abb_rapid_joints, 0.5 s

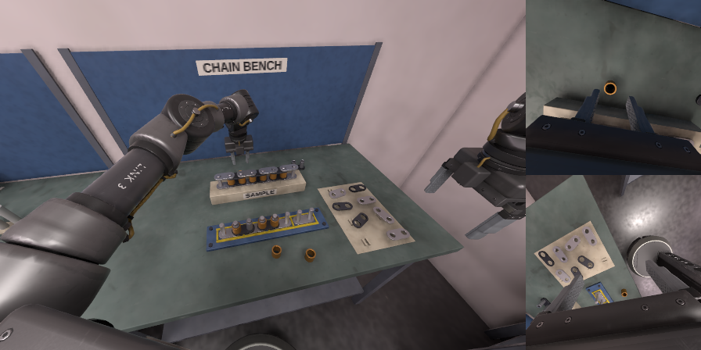R joints 143 42 -129 117 -73 33 -123, 448 -332 261, 0 0 -100, -98 -18 0, 110. L joints 101 3 -137 34 -65 37 -29, 732 243 97, 12 5 -99, 38 -92 0, 48. Torso joints 709. Base. Camera 133 17 563, 74 15 -66, 20 -98 0
T_ROB_R: MoveAbsJ [143.5,41.9,-129.0,117.1,-73.5,33.4,-123.5], vmax, fine, tool0;
T_ROB_R: g_MoveTo 110.0;
T_ROB_L: MoveAbsJ [100.9,2.5,-136.6,34.1,-65.3,37.2,-29.2], vmax, fine, tool0;
T_ROB_L: g_MoveTo 48.1;
Set_torso [709.2];
Set_base [0.0,0.0,0.0];

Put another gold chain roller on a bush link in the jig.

T_ROB_L: MoveAbsJ [99.0,2.7,-136.0,34.0,-63.9,35.4,-28.5], vmax, fine, tool0;
